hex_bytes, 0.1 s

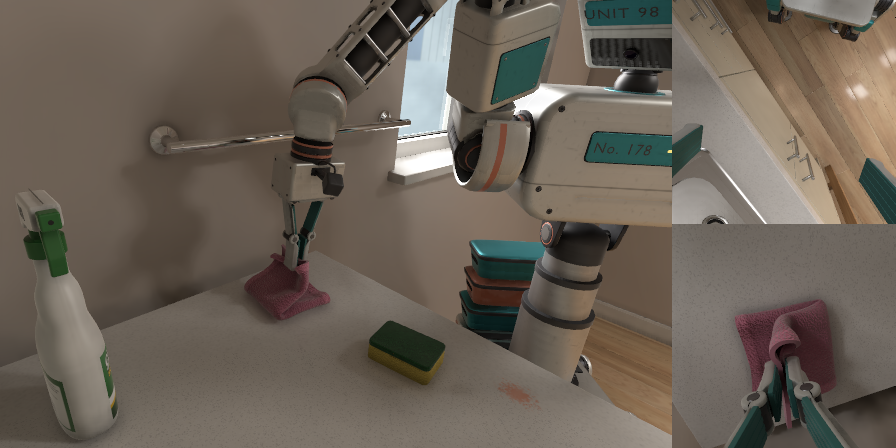R -53 317 611, -12 99 1, -78 -8 -62, 6. L 495 226 389, 0 100 0, 100 0 -1, 144. Camera 1309, 2 38 93, 100 -5 0

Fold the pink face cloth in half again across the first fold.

80E7A887A800800800F88800800800800800800000
